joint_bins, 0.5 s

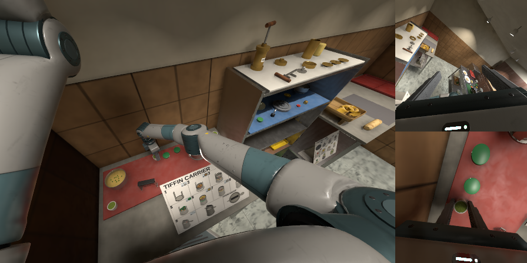R joints 64 -15 -94 32 -107 70 -61, 659 125 31, 0 -1 -100, -93 -38 1, 41. L joints 104 -6 -6 96 101 -93 70, 342 -85 990, -23 -94 -24, -63 -4 77, 128. Torso joints 934. Head -15 48. Camera 134 -19 807, 64 -17 -74, -26 -97 0

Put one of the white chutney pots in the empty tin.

134 136 128 147 129 135 138 74 128 128 128 128 128 128 128 255 128 128 128
